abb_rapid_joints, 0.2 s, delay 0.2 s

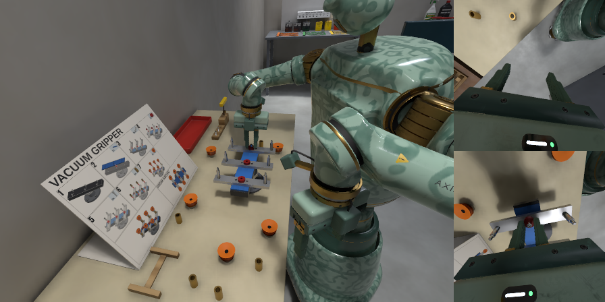R joints 81 34 -70 129 -148 136 155, 367 -115 104, 1 0 -100, -91 42 -1, 19. L joints 117 82 -92 129 145 -124 13, 361 356 182, 0 -1 -100, -98 -22 0, 74. Torso joints 285. Base. Camera 545 597 566, -10 -83 -55, -98 17 -7
T_ROB_R: MoveAbsJ [80.7,33.7,-70.4,129.0,-148.5,135.7,155.3], vmax, fine, tool0;
T_ROB_R: g_MoveTo 18.7;
T_ROB_L: MoveAbsJ [116.9,82.1,-92.1,128.6,144.8,-124.0,13.2], vmax, fine, tool0;
T_ROB_L: g_MoveTo 74.4;
Set_torso [284.9];
Set_base [0.0,0.0,0.0];

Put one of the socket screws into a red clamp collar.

T_ROB_R: MoveAbsJ [82.1,34.1,-71.6,129.0,-146.2,133.5,148.1], vmax, fine, tool0;
Set_base [0.1,-0.1,0.0];
